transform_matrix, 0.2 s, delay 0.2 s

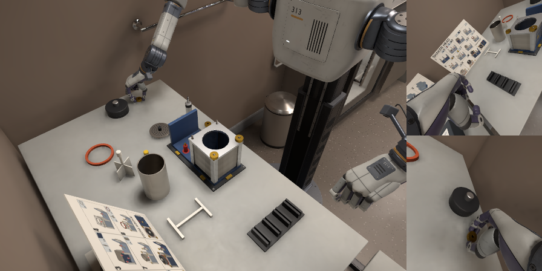R 454 -548 895, 0 0 -100, 73 -68 0, 21, tips 15 26 124, 24 61 125, 6 62 125, -10 40 66, -21 39 59. L 433 354 1098, 0 0 -100, -88 48 0, 20, tips 17 -23 106, 17 -72 108, 6 -44 74, -10 -40 66, -22 -39 59. Base. Camera 907 404 1678, -46 -53 -71, -73 68 -3
right matrix: 0.678 0.735 -0.001 0.454 0.735 -0.678 -0.001 -0.548 -0.002 0.000 -1.000 0.895; gripper: 0.021; thumb: 0.015 0.026 0.124; index: 0.024 0.061 0.125; middle: 0.006 0.062 0.125; ring: -0.010 0.040 0.066; little: -0.021 0.039 0.059
left matrix: -0.476 -0.879 -0.003 0.433 -0.879 0.476 -0.001 0.354 0.002 0.002 -1.000 1.098; gripper: 0.020; thumb: 0.017 -0.023 0.106; index: 0.017 -0.072 0.108; middle: 0.006 -0.044 0.074; ring: -0.010 -0.040 0.066; little: -0.022 -0.039 0.059
base: 0.000 0.000 0.000

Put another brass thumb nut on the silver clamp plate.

right matrix: 0.678 0.735 -0.002 0.454 0.735 -0.678 -0.001 -0.548 -0.002 -0.001 -1.000 0.901; gripper: 0.004; thumb: 0.016 0.040 0.121; index: 0.023 0.056 0.124; middle: 0.006 0.056 0.123; ring: -0.010 0.040 0.061; little: -0.020 0.039 0.055
left matrix: -0.476 -0.879 -0.003 0.433 -0.879 0.476 -0.001 0.354 0.002 0.003 -1.000 1.098; middle: 0.006 -0.043 0.073; little: -0.021 -0.039 0.059
